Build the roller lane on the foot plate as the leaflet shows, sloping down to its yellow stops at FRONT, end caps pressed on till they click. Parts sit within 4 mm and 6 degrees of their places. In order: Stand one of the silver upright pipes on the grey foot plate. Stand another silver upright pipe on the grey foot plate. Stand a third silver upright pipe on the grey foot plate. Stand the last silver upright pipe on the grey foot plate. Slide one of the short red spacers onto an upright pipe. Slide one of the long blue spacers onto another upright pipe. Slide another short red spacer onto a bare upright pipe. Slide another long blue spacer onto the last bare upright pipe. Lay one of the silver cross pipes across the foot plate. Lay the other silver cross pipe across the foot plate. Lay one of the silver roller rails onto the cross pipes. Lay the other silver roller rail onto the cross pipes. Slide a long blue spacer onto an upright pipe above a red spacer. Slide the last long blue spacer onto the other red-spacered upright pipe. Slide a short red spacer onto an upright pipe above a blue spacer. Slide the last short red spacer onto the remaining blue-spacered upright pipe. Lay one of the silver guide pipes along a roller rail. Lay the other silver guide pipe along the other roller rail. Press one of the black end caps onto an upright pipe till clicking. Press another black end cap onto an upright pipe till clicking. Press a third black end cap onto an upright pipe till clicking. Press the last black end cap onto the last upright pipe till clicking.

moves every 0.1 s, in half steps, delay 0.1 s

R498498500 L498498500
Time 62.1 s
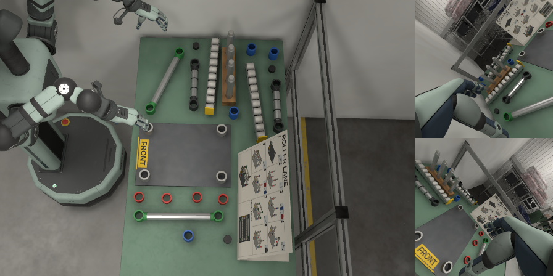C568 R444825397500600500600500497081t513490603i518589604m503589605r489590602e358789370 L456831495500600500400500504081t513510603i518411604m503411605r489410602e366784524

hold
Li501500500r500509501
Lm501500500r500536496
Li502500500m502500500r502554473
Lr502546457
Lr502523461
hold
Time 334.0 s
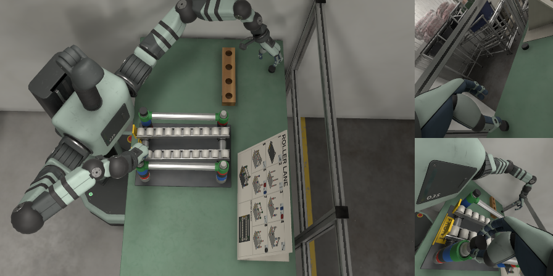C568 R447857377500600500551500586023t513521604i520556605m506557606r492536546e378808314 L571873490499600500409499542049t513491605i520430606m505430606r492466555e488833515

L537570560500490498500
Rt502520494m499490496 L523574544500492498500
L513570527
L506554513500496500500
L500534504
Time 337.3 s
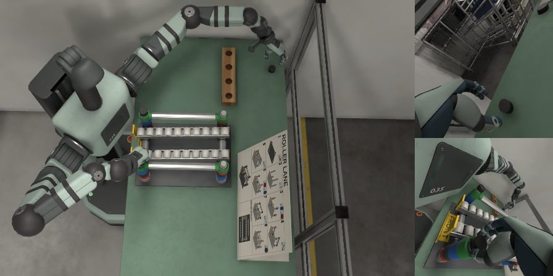C568 R447864377501600500552500585023t513521604i520556605m505556605r492536546e378810313 L579896502499600499406499535049t513491605i520430606m505430606r492466555e490841515

R496510498
R496508498t501519494m500492497
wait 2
R496508498 L498500496
L497506492
L499516490
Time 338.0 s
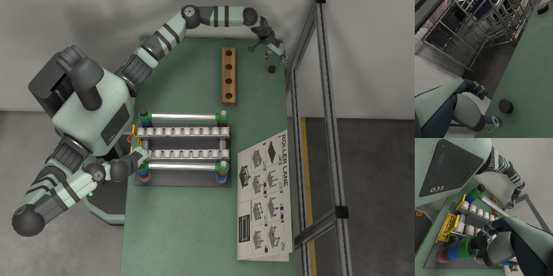C568 R447865377501600500552500585023t513520604i520556605m505556605r492536546e378811313 L579896502499600499406499535049t513491605i520430606m505430606r492466555e490841515

L499524488502502498500
L499534488
L499540492
L500540496
L500534498500502500500
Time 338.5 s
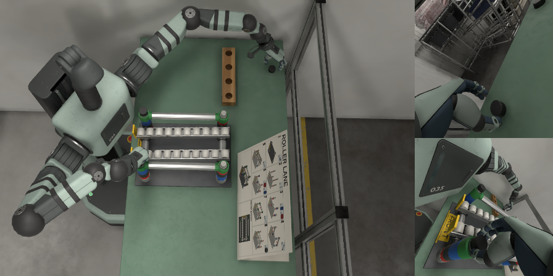C568 R447865377501600500552500585023t512521604i520556605m505556605r492536546e378811313 L580905500500600500407500536049t513491605i520430606m505430606r492466555e491844515

L498522498
L496512498
hold
hold
hold
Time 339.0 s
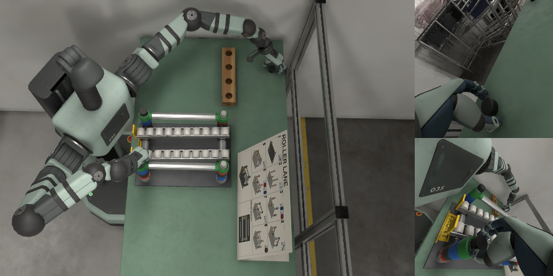C568 R447865377501600500552500585023t512521604i520556605m505556605r492536546e378811313 L580910499500600500407500537049t513491605i520430606m505430606r492466555e491845515

hold
hold
L498496496
L495496495
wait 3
R498500498500500500500
hold
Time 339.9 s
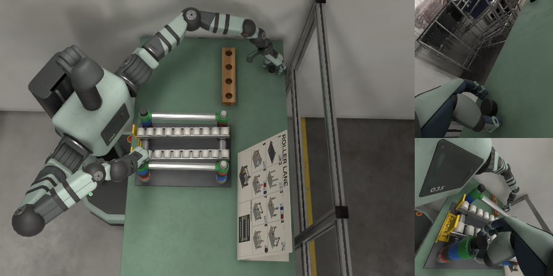C568 R447865377501600500552500585023t512521604i520556605m505556605r492536546e378811313 L579910499500600500407500537049t513491605i520430606m505430606r492466555e491845516

hold
hold
R498500498
hold
hold
R496500500
R498500498
R498500498
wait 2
Rt500518495i498491497m500493498 Li500499500m500501500
Rt500508498i499496499m500497499 Lt500496500i500502500m500505500
Rt500499500i501500500m500500499 Lt500493500i500506500m500508500
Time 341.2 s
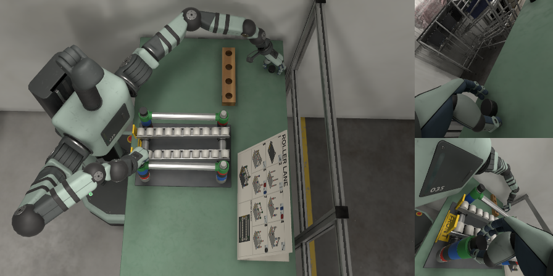C568 R447865376501600500552500585024t512520604i520556605m505557605r492536546e378811313 L579910499500600500407500537048t513491605i520429606m505431606r492466555e491845516

Ri500501500m500501500 Lt500489500i500509500m500510500
Rt500499500 Lt500489500i500511500m500511500
Ri499501500m500501500 Lt500489499i500511499m500511499
Rt500499500i500502500m500502500 Lt500489499i500512499m500512499
Rt500495500i500506500m500507500r500499501 Lt499502500i500507500m500501499
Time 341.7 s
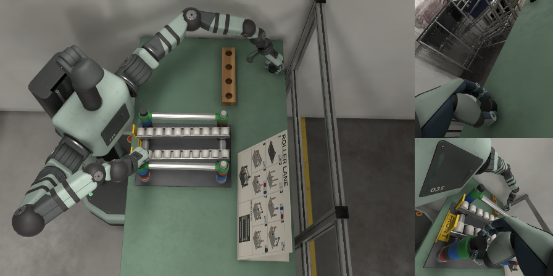C568 R447865376501600500552500585028t512518604i520559605m505559605r492536546e378811313 L579910499500600500407500537024t513480605i520444605m505443607r492466555e491845516

Rt500490500i500510500m500509500r500499504 L498498500t499498500i499501500m500503499
Rt500492500m500508500 Lt500489497i499502499m500506497r500500499
Rt500496500r500499504 Lt502481495i499504498m500509497r500500497
Rm501502500r500499505
Li499506498m500510496
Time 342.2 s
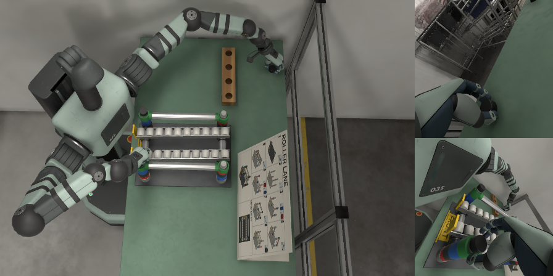C568 R447865376501600500552500585046t512510604i520568605m505568605r492535552e378811313 L580910499500600500407500537022t514479605i520446605m505443606r492466553e491845516

R496494500r500499504 L496488498t500484496r500500498
R496486500 L496474496r500500498
R496462498500504500500 L488454483500502498500r500500498
R496436496500514500500 L474438467500504500500
R498426482500524500500e485496506 L458432449500508500500r500500498
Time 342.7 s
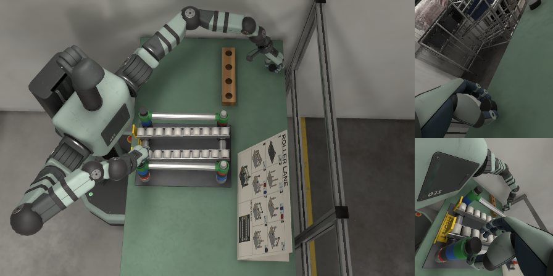C568 R447857376501600500556500583046t512510604i520568605m506568605r492534556e375809315 L577901495500600500407500538022t514479605i520446605m505443606r492466551e489844517

R499430462500532500500e489508495 L442436434500510500500t500483495i499506498m500511496
R503448441500536502500e487512493 L437440425500510500500t501481494i499507498m500512496r500499498e488514514
R505470427500538500500e487516491 L436442421500512500500t501479493i499508497m500513495r500499498e495508505
R505492421500538500500e485520490 L436446421500512502500t501478493i499508498e500492498
R504506419500538500500e481520490 L438444421500510502500r500499499
